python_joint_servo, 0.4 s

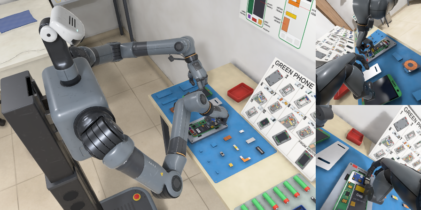R joints 25 23 -44 104 1 -85 60, 573 -74 23, 1 0 -100, 99 -14 1, 8, tips 17 28 108, 25 62 110, 6 44 66, -13 42 58. L joints 44 48 -38 96 89 -73 -43, 583 124 86, 0 0 -100, -11 99 0, 22, tips 17 -19 108, 26 -73 110, 6 -44 75, -13 -40 67. Torso joints 681. Base. Camera 71 -787 981, 23 69 -69, 91 -41 -11
right.servo_j([0.429, 0.397, -0.765, 1.811, 0.026, -1.476, 1.054])
right.gripper.move(0.008)
right.move_thumb(0.017, 0.028, 0.108)
right.move_index(0.025, 0.062, 0.110)
right.move_middle(0.006, 0.044, 0.066)
right.move_ring(-0.013, 0.042, 0.058)
left.servo_j([0.767, 0.846, -0.671, 1.670, 1.557, -1.266, -0.744])
left.gripper.move(0.022)
left.move_thumb(0.017, -0.019, 0.108)
left.move_index(0.026, -0.073, 0.110)
left.move_middle(0.006, -0.044, 0.075)
left.move_ring(-0.013, -0.040, 0.067)
torso.move(0.681)
base.move(0.000, 0.000, 0.000)

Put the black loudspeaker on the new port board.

right.servo_j([0.426, 0.398, -0.768, 1.804, 0.025, -1.464, 1.052])
right.gripper.move(0.000)
right.move_thumb(0.017, 0.032, 0.106)
right.move_index(0.025, 0.058, 0.108)
right.move_ring(-0.013, 0.041, 0.059)
left.gripper.move(0.023)
left.move_index(0.026, -0.072, 0.110)
left.move_middle(0.006, -0.043, 0.074)
